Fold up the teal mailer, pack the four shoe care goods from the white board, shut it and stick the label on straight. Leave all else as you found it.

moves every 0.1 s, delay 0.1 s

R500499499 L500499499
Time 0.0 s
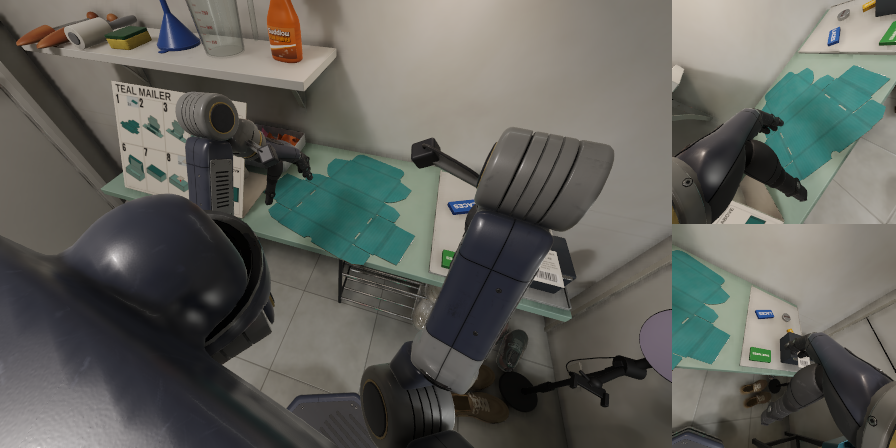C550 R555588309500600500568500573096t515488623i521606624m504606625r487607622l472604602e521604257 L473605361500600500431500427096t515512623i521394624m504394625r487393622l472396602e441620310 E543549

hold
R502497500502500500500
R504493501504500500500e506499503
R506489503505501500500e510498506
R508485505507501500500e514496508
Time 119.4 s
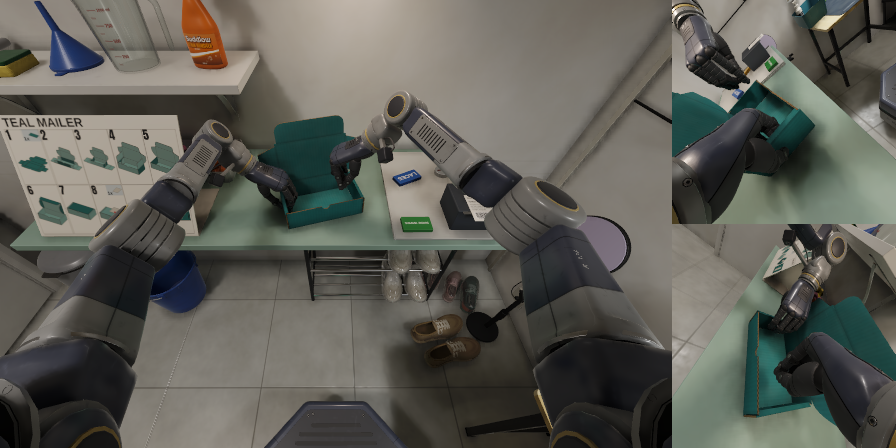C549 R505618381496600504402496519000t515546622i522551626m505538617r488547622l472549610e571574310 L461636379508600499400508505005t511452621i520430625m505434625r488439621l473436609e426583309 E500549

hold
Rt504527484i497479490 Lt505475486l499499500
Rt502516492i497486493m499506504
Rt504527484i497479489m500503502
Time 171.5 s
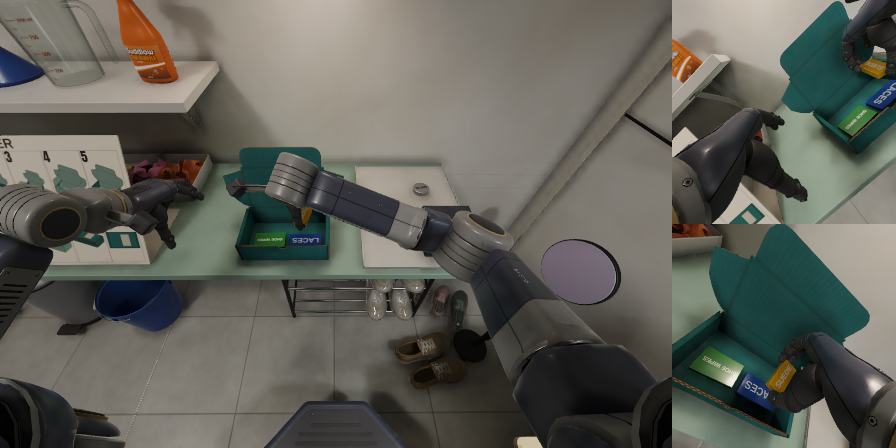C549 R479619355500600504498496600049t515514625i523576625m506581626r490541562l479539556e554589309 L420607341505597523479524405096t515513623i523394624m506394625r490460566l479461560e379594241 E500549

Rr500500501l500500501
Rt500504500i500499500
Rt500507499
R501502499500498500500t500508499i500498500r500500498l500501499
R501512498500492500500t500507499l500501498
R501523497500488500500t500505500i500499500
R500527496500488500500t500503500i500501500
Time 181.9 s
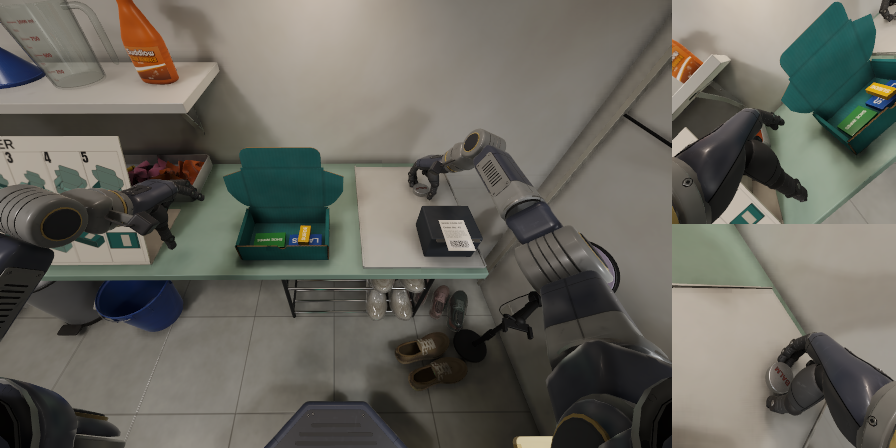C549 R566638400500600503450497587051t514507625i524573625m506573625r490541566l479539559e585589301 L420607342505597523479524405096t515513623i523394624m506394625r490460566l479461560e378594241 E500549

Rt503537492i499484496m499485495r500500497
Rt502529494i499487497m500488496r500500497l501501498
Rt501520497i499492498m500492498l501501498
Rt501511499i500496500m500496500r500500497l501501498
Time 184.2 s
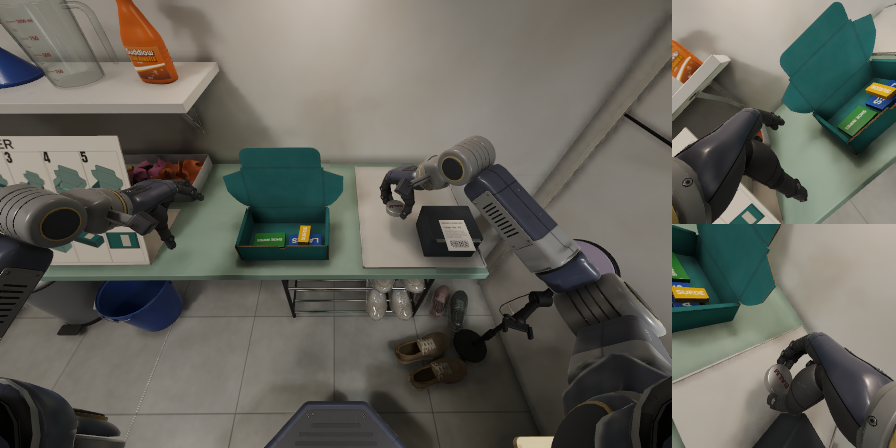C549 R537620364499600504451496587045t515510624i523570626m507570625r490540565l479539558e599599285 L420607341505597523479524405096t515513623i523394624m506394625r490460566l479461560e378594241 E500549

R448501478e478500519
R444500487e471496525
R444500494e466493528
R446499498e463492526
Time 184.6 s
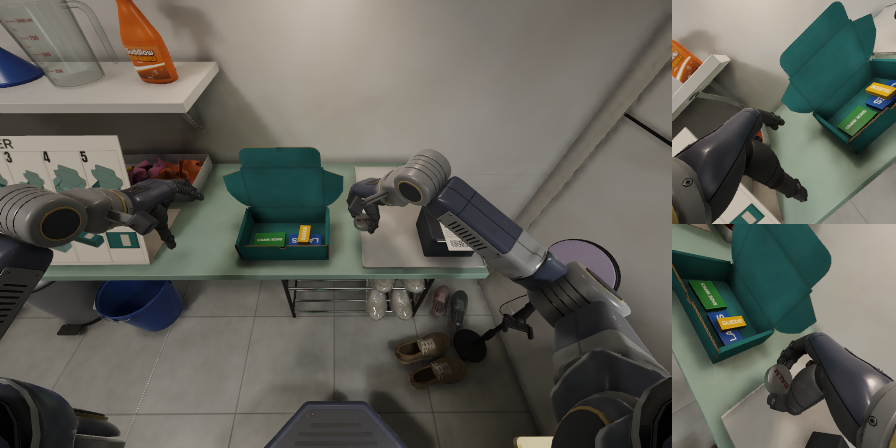C549 R513620353499600504451496587045t515510624i523570626m507570625r490540565l478539559e590599292 L420607342505597523479524405096t515513623i523394624m506394625r490460566l479461560e378594241 E500549

R448500498e462493523
R448499498500500501500e461492520
R448499497e458491517
R447498497e456489515
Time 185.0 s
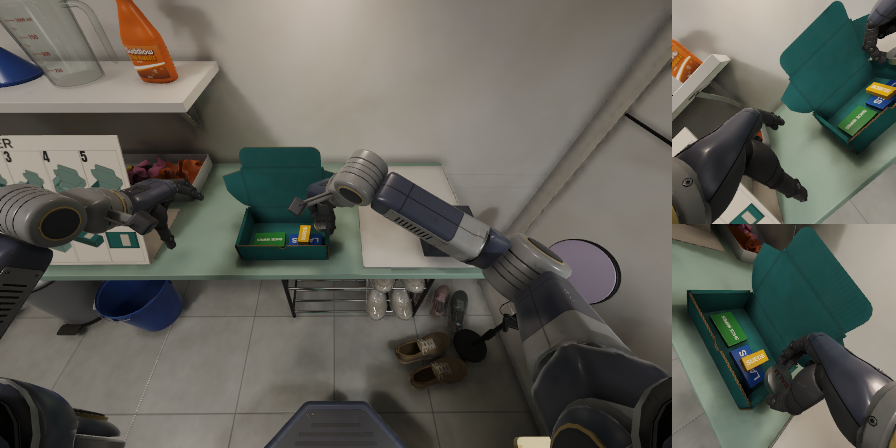C549 R489620352499600503450497587045t515510624i523570626m507570625r490540565l478539559e573595303 L420607341505597523479524405096t515513623i523394624m506394625r490460566l479461560e378594241 E500549

R446499498e454489512
R446499498e452487509
R452499497
R473499497
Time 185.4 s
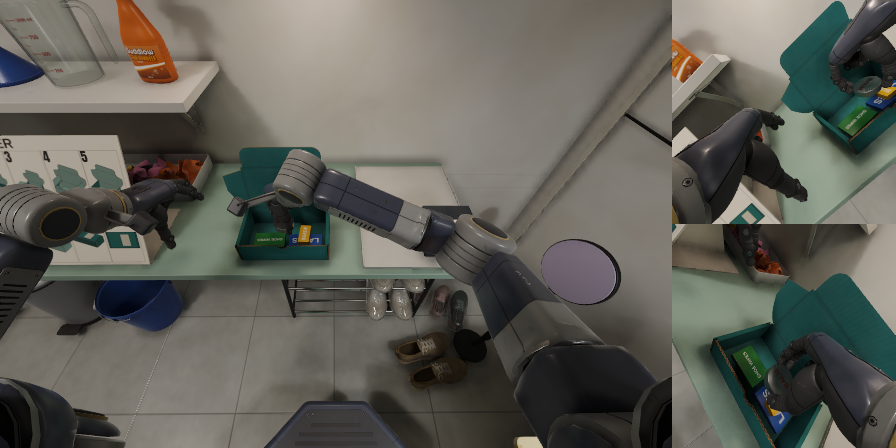C549 R465620352499600503450497587045t515510624i523570626m507570625r490540565l478539559e553590308 L420607341505597523479524405096t515513623i523394624m506394625r490460566l479461560e379594241 E500549

R493499498
R502499500
hold
hold
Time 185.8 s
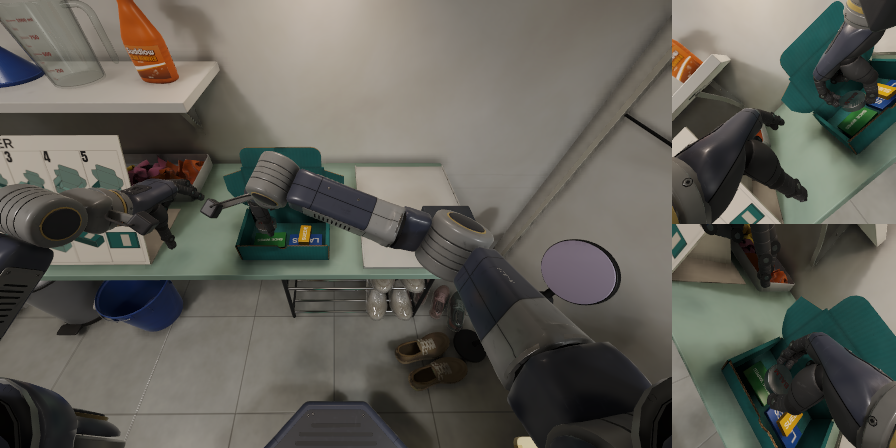C549 R458620351499600503451497587045t515510624i523570626m507570625r490540565l478539559e547589309 L420607341505597523479524405096t515513623i523394624m506394625r490460566l479461560e379594241 E500549

hold
hold
hold
hold
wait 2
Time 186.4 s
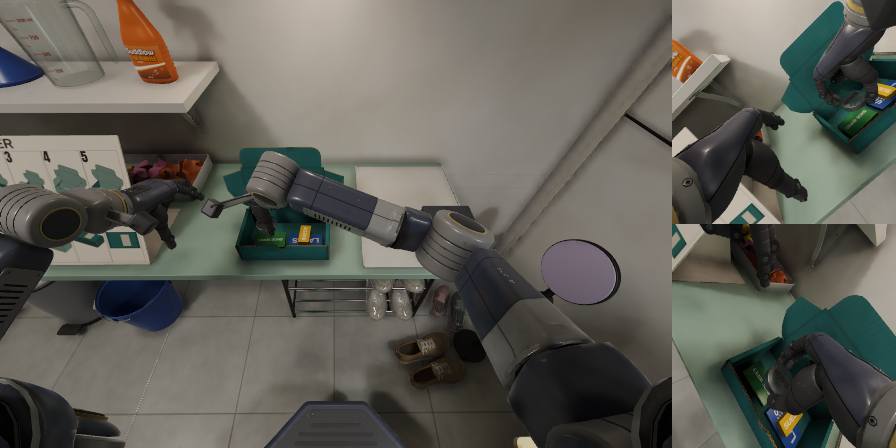C549 R458620351499600503450497587045t515510624i523570626m507570625r490540565l478539559e547589309 L420607341505597523479524405096t515513623i523394624m506394625r490460566l479461560e379594241 E500549

R500513498
R500526498
R500528499
R500523500
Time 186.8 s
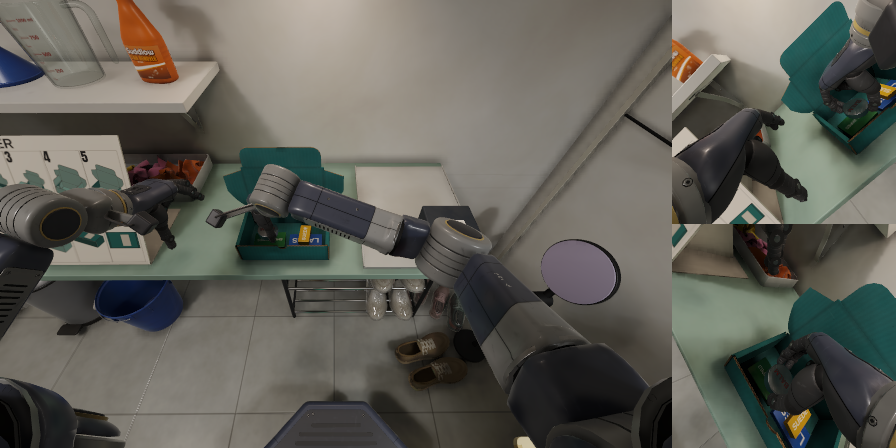C549 R458628351499600503450497587045t515510624i523570626m507570625r490540565l478539559e547592307 L420607341505597523479524405096t515513623i523394624m506394625r490460566l479461560e379594241 E500549

R501522500
R501520501
R501511500e501502499
R501503499
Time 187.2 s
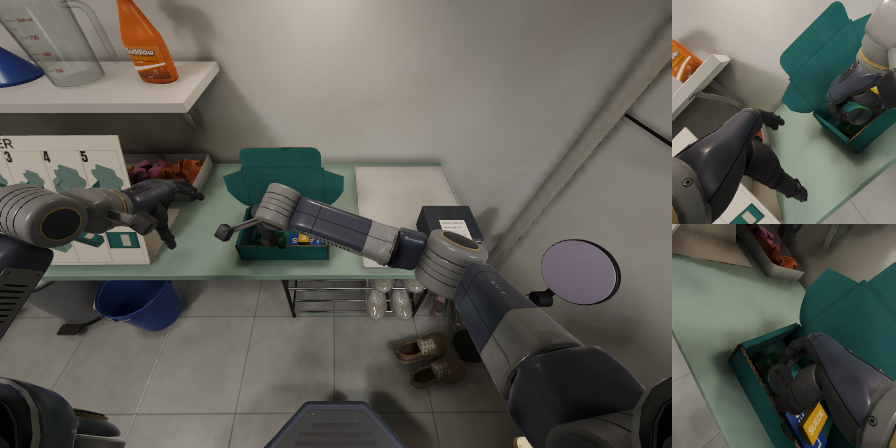C549 R457636352498600503450496587044t515510624i523569625m507570625r490540565l478539559e547597305 L420607341505597523479524405096t515513623i523394624m506394625r490460566l479461560e379594241 E500549

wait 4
Rt500502500
Rt500501500i500499500m500499500
Rt500499500i500501500m500501500
Rt500497500i500503500m500503500
Rt500496500i500505500m500505500
Rt500494500i500511500m500510500
Rt500496500i500518500m500516500
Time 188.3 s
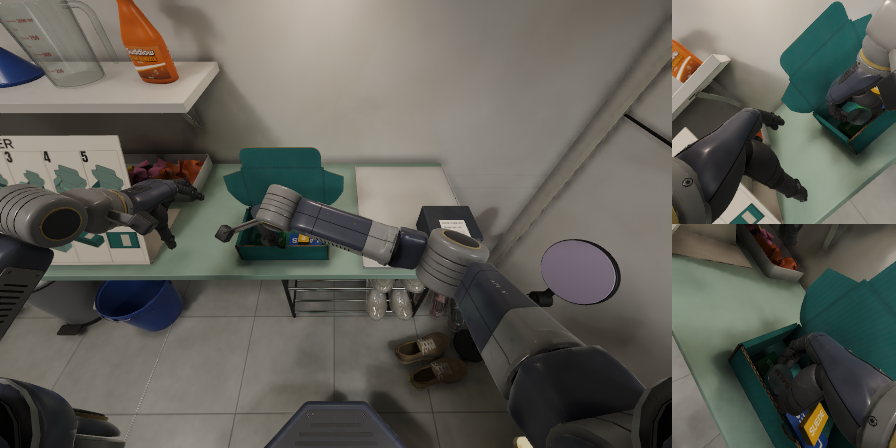C549 R457637352498600504450496587048t515508624i523570625m507572625r490540565l478539559e547596306 L420607342505597523479524405096t515513623i523394624m506394625r490460566l479461560e379594241 E500549

Rt500499500i500519500m500516500r500500501
Rt501501500i501516499m500508500l500500501
Rt501502500i501504500m499500500
R501499499t500503500i500496500m500497500
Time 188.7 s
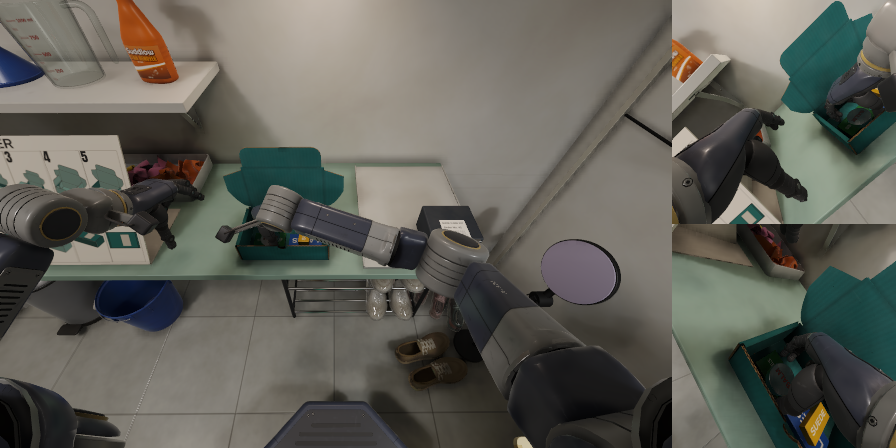C549 R458637352498600503450496587068t514505624i523588625m507587625r490540566l478539559e548596305 L420607341505597523479524405096t515513623i523394624m506394625r490460566l479461560e379594241 E500549

Rt500503500i500494501
hold
Ri500498500
R501491499i500499500
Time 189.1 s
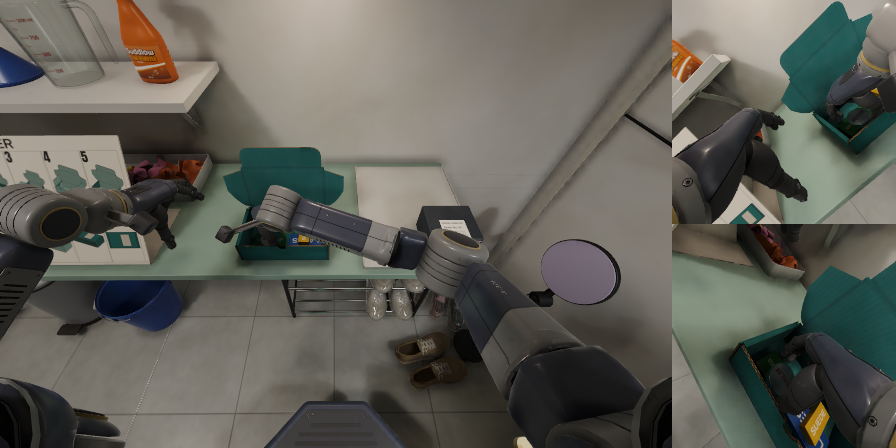C549 R458637352499600503450497587063t515508624i524586625m507586625r490540566l478539560e547596305 L420607341505597523479524405096t515513623i523394624m506394625r490460566l479461560e379594241 E500549

R500471498
R504457498
R516458498502500500500
R532468499503502501500e527492504
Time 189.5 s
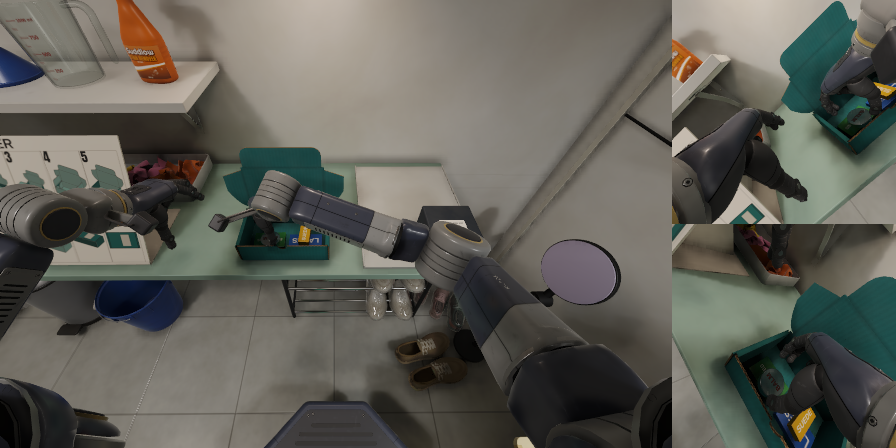C549 R458627351498600503450496587062t515508624i524585625m507585625r490540566l478539560e547593307 L420607341505597523479524405096t515513623i523394624m506394625r490460566l479461560e379594241 E500549

R545480498503503502500e540501499
R553489497503503502500e544508493
R554492497503503502500e546512487
R554492497504503501500e545511484
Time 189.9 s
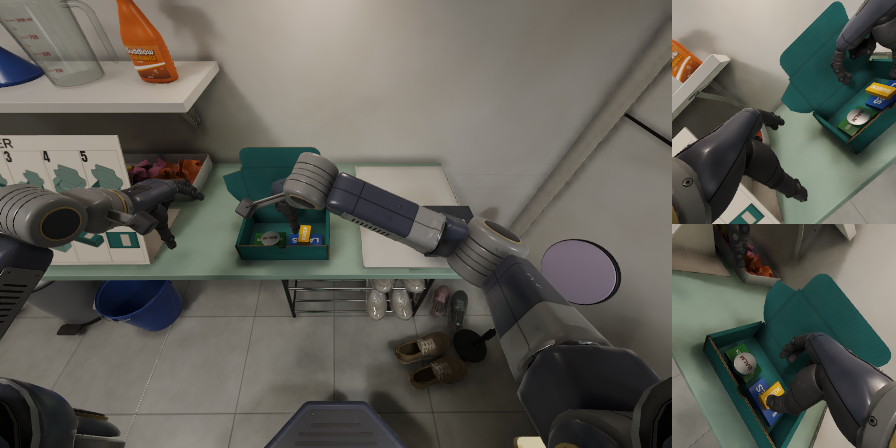C549 R475617351496600509454491588062t515508624i524585625m507585625r490540566l478539560e563592306 L420607341505597523479524405096t515513623i523394624m506394625r490460566l479461560e378594241 E500549

R556492496504503501500e545511480
R557492495504504502500e544512475
R557492496504504502500e542511471
R556492497503503501500e539509469
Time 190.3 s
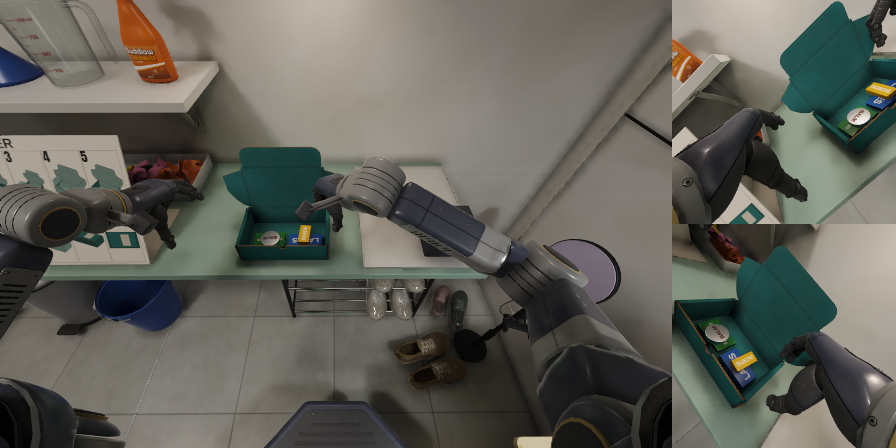C549 R499613350494599515459483590062t515508624i524585625m507585625r490540566l478539560e583598297 L420607341505597523479524405096t515513623i523394624m506394625r490460566l479461560e378594241 E500549

R554491498503503501500e535508468
R554490499504504502500e532508465
R555490498504504502500e529508462
R547492497503503502500e522506467
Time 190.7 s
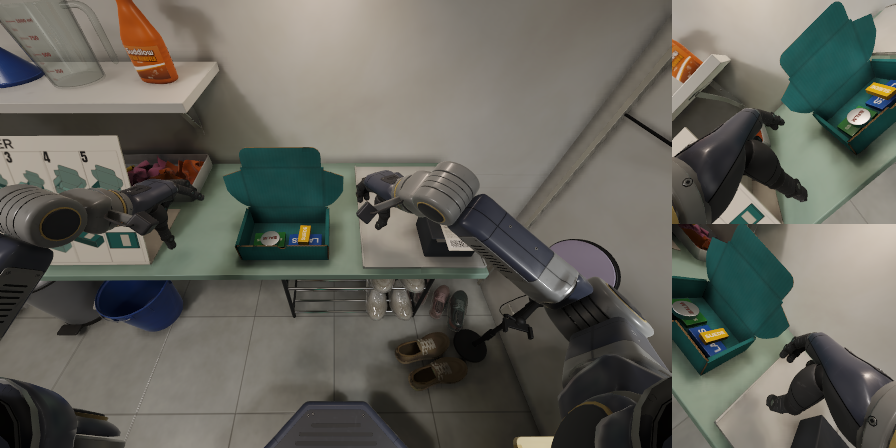C549 R523609349492597522464477591062t515508624i524585625m507585625r490540566l478539560e599602282 L420607341505597523479524405096t515513623i523394624m506394625r490460566l479461560e378594241 E500549

R525496498
hold
R500500500500500499500
hold
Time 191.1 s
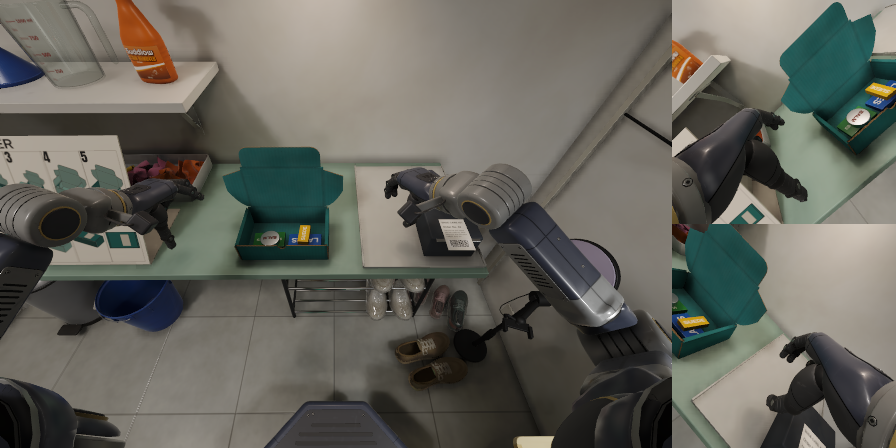C549 R535607349491597525467474591062t515508624i524585625m507585625r490540566l478539560e604604273 L420607342505597523479524405096t515513623i523394624m506394625r490460566l479461560e378594241 E500549

hold
R501499499 B499502500
B495512499
B488526499
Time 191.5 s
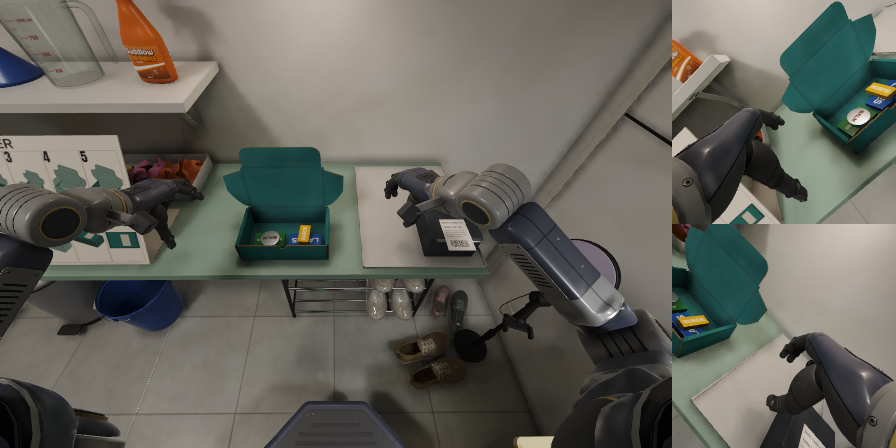C549 R535607349492597525467474591062t515508624i524585625m507585625r490540566l478539560e604603273 L419607341505597523479524405096t515513623i523394624m506394625r490460566l479461560e378594241 E500549

B482538498
B479546498
B478548498
B480543498
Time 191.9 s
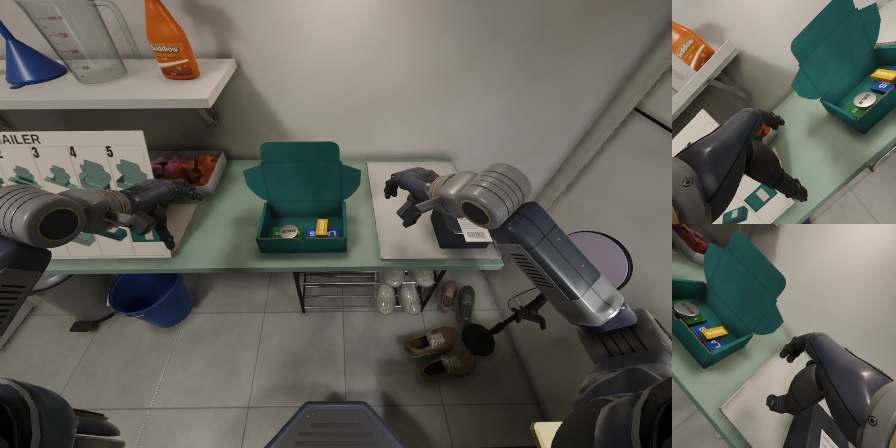C549 R535607348492597525467474591062t515508624i524585625m507585625r490540566l478539560e604603274 L419607341505597523479524405096t515513623i523394624m506394625r490460566l479461560e378594240 E500549

B485532499
B491518499
hold
hold
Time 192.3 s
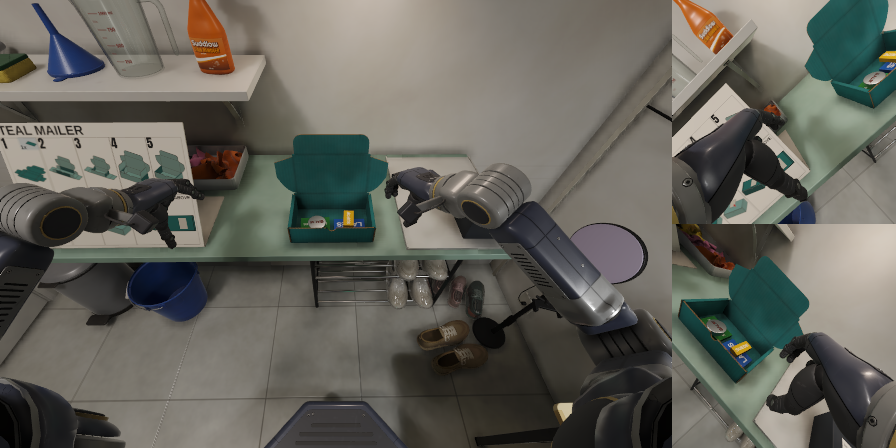C549 R536607349492597525467474591062t515508624i524585625m507585625r490540566l478539560e606604274 L420607342505597524479524405096t515513623i523394624m506394625r490460566l479461560e380594242 E500549

hold
hold
hold
hold
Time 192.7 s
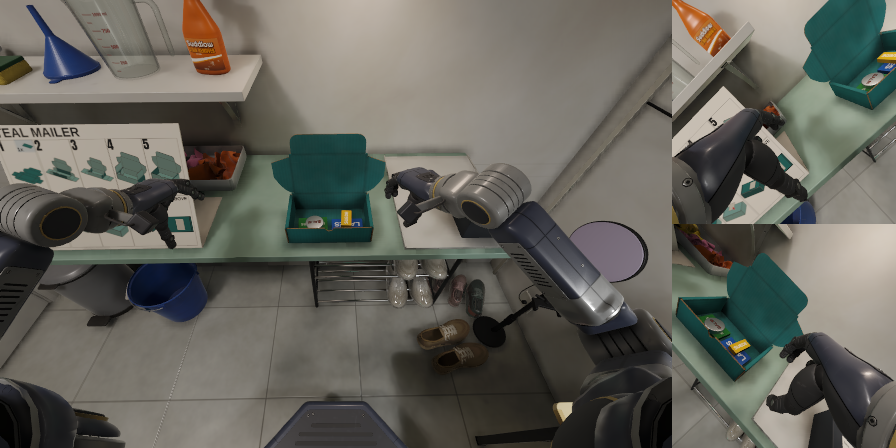C549 R535607349491597524467474591062t515508624i524585625m507585625r490540566l478539560e604603273 L419607341505597523479524405096t515513623i523394624m506394625r490460566l479461560e377594240 E500549

hold
hold
hold
hold
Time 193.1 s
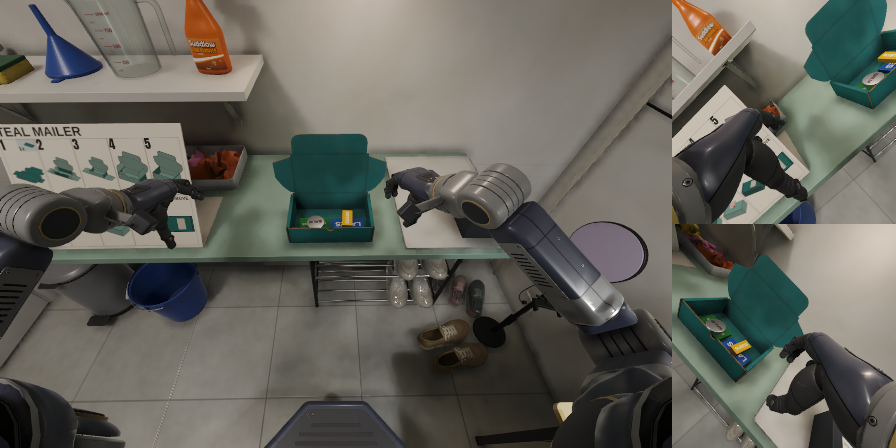C549 R535607349492597525467474591062t515508624i524585625m507585625r490540566l478539560e605603273 L420607342505597523479524405096t515513623i523394624m506394625r490460566l479461560e378594241 E500549

hold
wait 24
R485484507502502501500t500508500i500491500m500492500 L519502507497496500500t500487501i500512501m500509500
R471470515505505502500t500512500i500488500m500488500 L538505516494491500500t500484501i500516501m500512500
R465468519506506502500t500512500i500488500m500488500 L545507520493490500500t500485501i500514501m500512500
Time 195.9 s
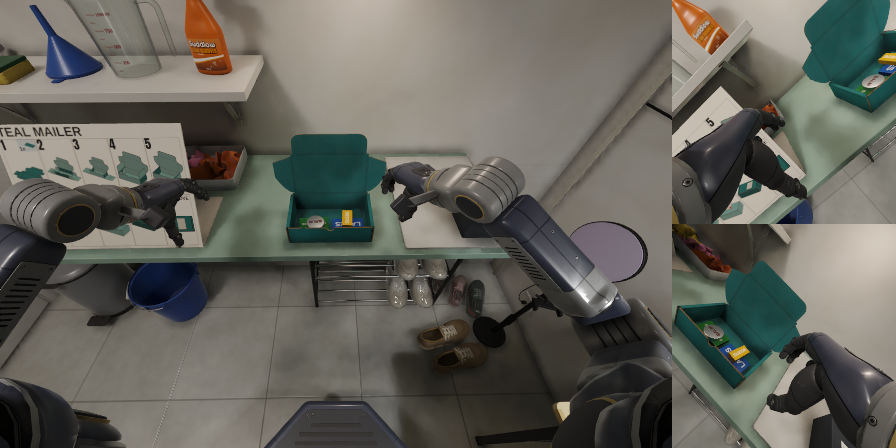C549 R531602351491596527469472591054t515512624i524581625m507582625r490540566l478539560e603602277 L425608344504598521483521404092t515506624i523401625m506398625r490460566l479461560e378594245 E500549

R466470519506506502500t500509500i500495500m500495500 L545507519493490501500t500488500i500512500m500512500
R467469517506506502500t500503500i500496500m500495500e473474537 L546506517494489501500t500486500i500512500m500512500e518487561
R468468518506507501500t500502500m500497500 L546506518494489500500t500486500i500511500m500512500e525487560
R468471524505508501500t500502500i500497500 L545507519494490500500t500488500i500512500m500512500e531489556
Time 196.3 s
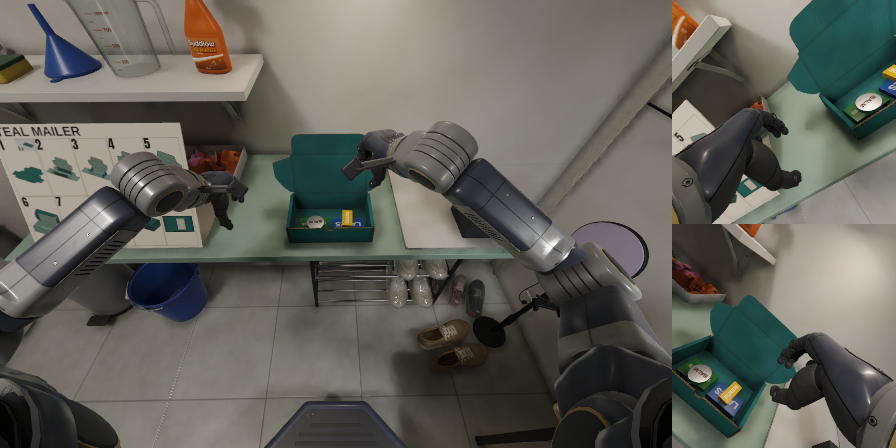C549 R516589360492593535478464591035t515522624i524572625m507572625r490540566l478539560e593592294 L445611351501599511498511401058t515489624i523418625m506414625r490460566l479461560e383589270 E500549

R468476530504508501500t501513497i499493498m500494498r500500498l501500498 L543509519494490500500t500490500i500510500m500512500e536491551
R473483536502510501500t500504500i500498500m500498500r499500500l501500500 L539512519495492500500t500497500i500505500m500511500e535495541
R479490540501511501500t500498500i500502500m500501500r500500501 L535515517496494500500t500498500i500504500m500505500e533499532
R484500536501509500500m500503501r500500501 L528518514498496500500t500501500i500501500m500501500e526503521
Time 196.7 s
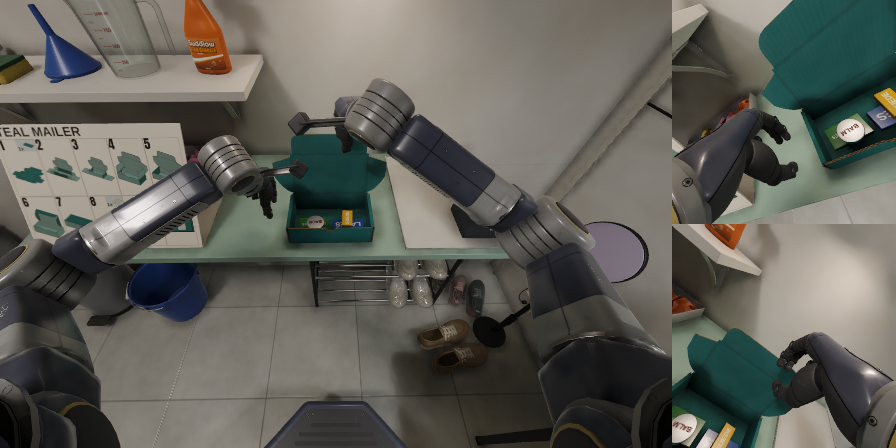C550 R505581372496592539490460591022t516530623i523566624m507567624r490540565l479539559e577581307 L461615359500600502511502401036t515478624i523428625m506426625r490460566l479461560e398585292 E500549

R490510529501506500500 L522518510t500492499i500506499m500503499r500500499l500499499
R496517520501503500500 L512511505500500500500t500498500i500501500m500502500r500499500
R500520513501501500500 Lt500492499i500504499m500505499r500500499
R501514506 L501499499t500502500i500498500m500500501r500500501l501500501
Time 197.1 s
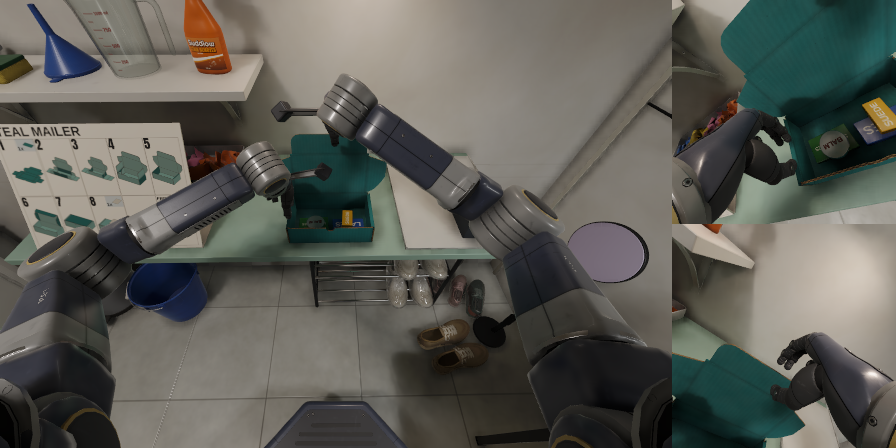C550 R500585386500592540499460592032t515523624i523571625m507570625r490540566l479539560e566578310 L470623364500600500514500401029t515475624i523432625m506430625r490460566l478460559e407586298 E500549

Lm500499500
hold
hold
hold
hold
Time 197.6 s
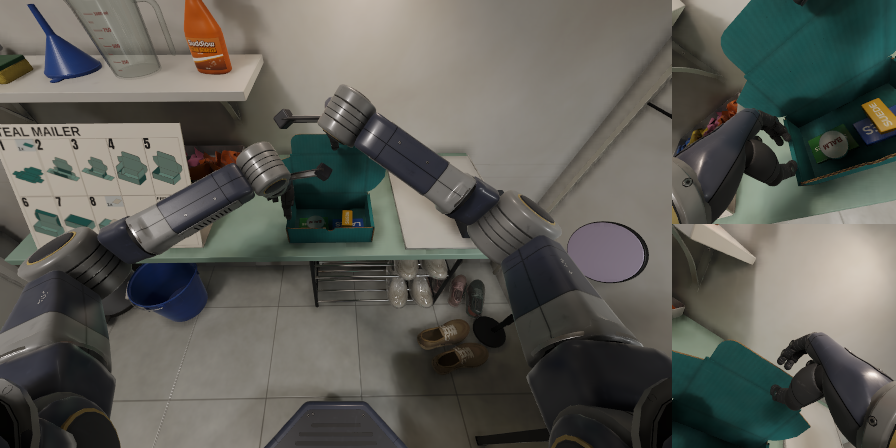C550 R500587388500591541499459591032t515523624i523571625m507570625r490540566l479539560e566580310 L470622364500600500514500401031t515476624i523431625m506430625r490460567l479461560e407586298 E500549

L500499499
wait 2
Rt500504500i500496500m500496500 L500503499
L499507499
Rt500504500i500496500m500495500 L498509499
Rt500504500i500496500m500495500 L499508499
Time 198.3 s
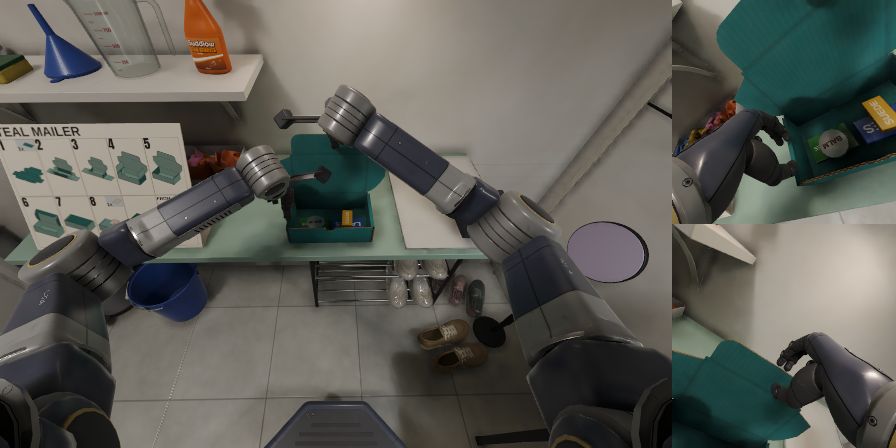C550 R500587388500591541499459591027t515526624i523568625m507567625r490540566l479539560e566580310 L470624364500600500514500401031t515476624i523431625m506430625r490460567l479461560e406587297 E500549

Ri500496500 L499507498i500499500
Rt500503500i500496500m500495500 L500507499t500495500i500501500m500502500r500500499l500500499
Rt500503500i500496500m500495500 Lt500490499i500504500m500505499r500500497l500500497
Rt500503500i500496500m500495500 Lt501486497i500506499m500506498
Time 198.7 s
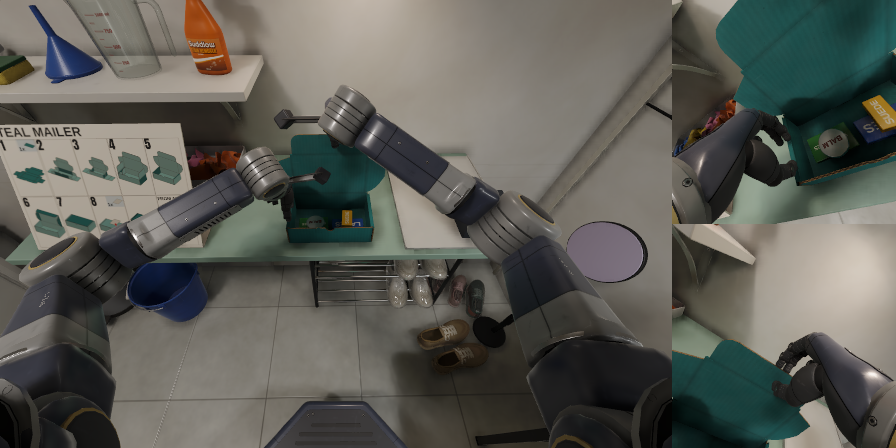C549 R500587388500591541499459591017t516530624i523563625m507561625r490540566l479539560e566580310 L470625364501600500514500401031t515476624i523430625m506431625r490460566l479461560e406588298 E500549

Rt499504500i500496500m500495500 Lm500505498r500500497
R500500498502500500500t499504500i500496500m500495500 L499507499t500492498i500504499m500501499r500500497l501500497
R500501488509498500500t500504500i500495500m500495500 Lt499511503i500497502m500495502r500500502l500500502
R501503480515496501500t500504500i500495500m500495500 L500506496i500495502m500494502r500500502l500500502
